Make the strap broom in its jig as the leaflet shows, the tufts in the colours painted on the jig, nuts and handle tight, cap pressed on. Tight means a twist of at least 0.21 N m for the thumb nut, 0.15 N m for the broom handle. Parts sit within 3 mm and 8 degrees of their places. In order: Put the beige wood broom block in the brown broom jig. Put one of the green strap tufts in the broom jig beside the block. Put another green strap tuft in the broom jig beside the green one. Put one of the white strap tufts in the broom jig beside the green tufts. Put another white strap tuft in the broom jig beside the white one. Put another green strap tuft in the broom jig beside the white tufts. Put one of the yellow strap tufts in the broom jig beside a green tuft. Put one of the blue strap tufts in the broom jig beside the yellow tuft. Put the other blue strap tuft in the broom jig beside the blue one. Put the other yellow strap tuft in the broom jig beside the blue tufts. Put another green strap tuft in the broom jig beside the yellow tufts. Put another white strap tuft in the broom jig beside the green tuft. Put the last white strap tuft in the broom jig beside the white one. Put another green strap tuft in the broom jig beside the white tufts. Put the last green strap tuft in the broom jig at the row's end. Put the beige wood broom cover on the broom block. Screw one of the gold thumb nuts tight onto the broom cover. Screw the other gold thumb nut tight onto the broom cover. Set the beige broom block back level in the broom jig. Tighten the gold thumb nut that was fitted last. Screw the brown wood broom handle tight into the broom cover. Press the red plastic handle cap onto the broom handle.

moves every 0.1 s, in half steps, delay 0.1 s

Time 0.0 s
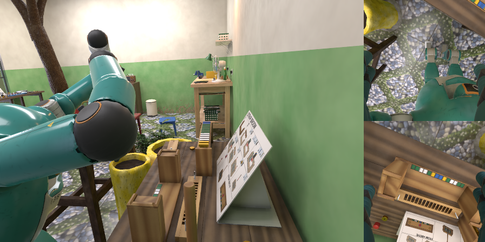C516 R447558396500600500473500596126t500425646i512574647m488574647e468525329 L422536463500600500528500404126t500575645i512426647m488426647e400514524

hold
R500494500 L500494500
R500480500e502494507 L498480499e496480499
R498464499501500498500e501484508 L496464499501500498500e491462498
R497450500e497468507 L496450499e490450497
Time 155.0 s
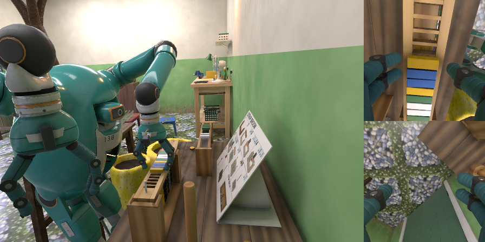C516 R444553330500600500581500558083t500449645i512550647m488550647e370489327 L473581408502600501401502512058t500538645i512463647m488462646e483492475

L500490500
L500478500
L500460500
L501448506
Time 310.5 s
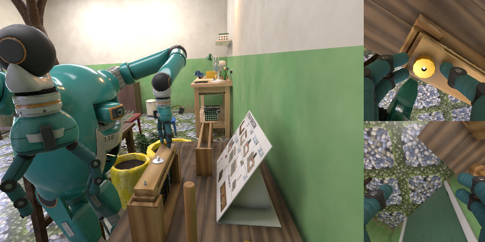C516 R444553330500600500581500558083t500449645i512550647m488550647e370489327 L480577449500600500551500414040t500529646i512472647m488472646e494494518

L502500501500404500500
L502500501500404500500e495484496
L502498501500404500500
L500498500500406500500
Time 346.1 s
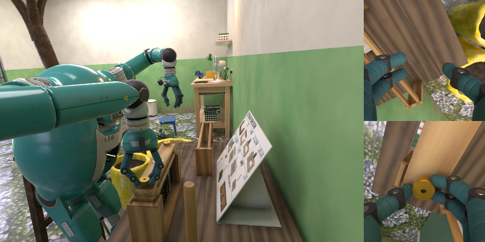C516 R469577380500600500597500524019t500479645i512516646m488515646e421516322 L484553515500600499426501567046t500532645i512469646m488469646e451493582

R497504503500568500500
R497504503502566501500
R497504503502566501500
R499504502500568500500e502496501
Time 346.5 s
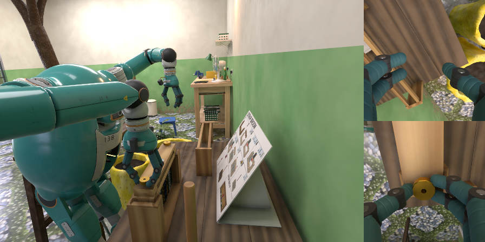C516 R469577379500600500595500470019t500479645i512516646m488515646e421516322 L484553515500600499426500567046t500532645i512469646m488469646e451493582

R499504502500568500500
R500504503500566500500
R500504503502566501500
R500504503502568501500
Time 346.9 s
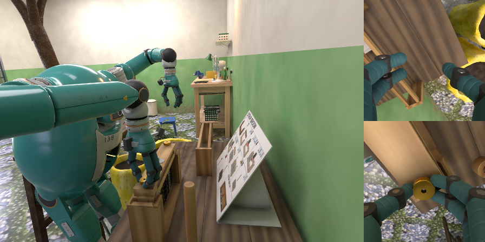C516 R469577379500600500574500432019t500479645i512516646m488515646e421515322 L484553515500600499426500567046t500532645i512469646m488469646e451493582

R500504503500568500500t500518493i500487495
R500504503500568500500
R500504503500566500500
R500504503500566500500
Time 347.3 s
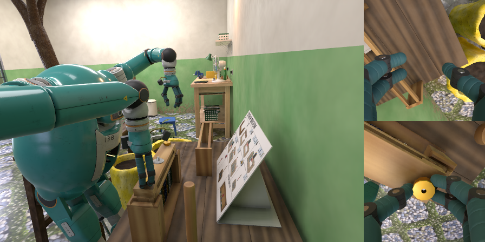C516 R469577379500600500527500404019t500479645i512516646m488515646e421516322 L484553515500600499426501567046t500532645i512469646m488469646e451493582

R500504503500566500500e500496500
R500506503500566500500
R500506503500554500500
R502506501500538500500
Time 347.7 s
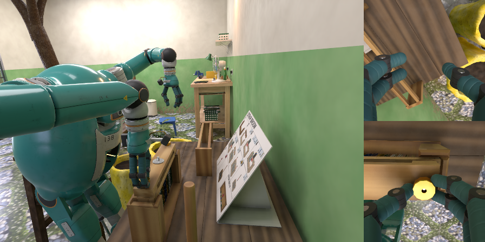C516 R468577380500600500480500402019t500479645i512516646m488516646e421515323 L484553515500600499426501567046t500532645i512469646m488469646e451493582

R502506501502522501500
hold
hold
Rt500513495i500489496m500489496
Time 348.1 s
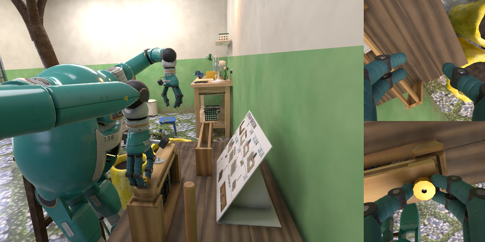C516 R468577380499600500467500406020t500479645i512517646m488516646e421515323 L484553515500600499426500567046t500532645i512469646m488469646e451493582

Rt500504499i500496499m500496499
Rt500499500i500501500m500501500
Rt500498500i500502500m500502500
Rt500497500i500503500m500503500
Rt500496500i500504500m500504500
Rt500491500i500510500m500511500
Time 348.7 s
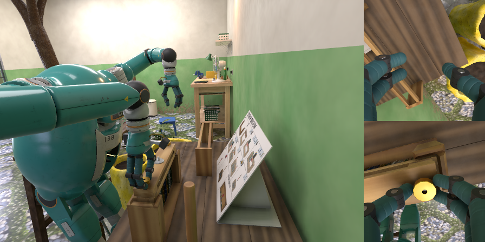C516 R469578380499600500467500406026t500476645i512520646m488519646e421515323 L484553515500600499426500567046t500532645i512469646m488469646e451493582

Rt500490501i500511501m500512501
R500502500t500491501i500511501m500512501
Rt500493501i500503501m500510501
Ri500499500m500502500
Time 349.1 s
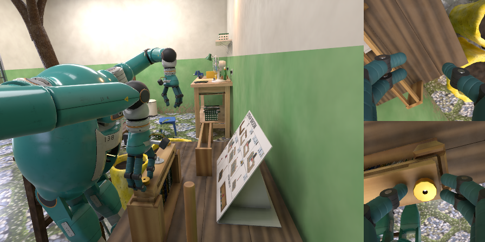C516 R469578380499600500467500406045t500468645i512530647m488531647e421515323 L484553515500600499426501567046t500532645i512469646m488469646e451493582

Rm500498500
Rm500496500
Rt500498501
Rm500498500
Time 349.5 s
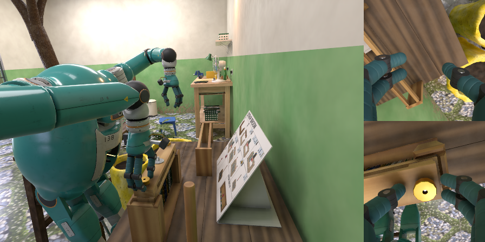C516 R469578380500600501467500406045t500466645i512528647m488529647e421515323 L484553515500600499426501567046t500532645i512469646m488469646e451493582

R500502500498496499500t500499501
R500502500498480499500
R500502500500458500500
R497502500499432502500t500500501
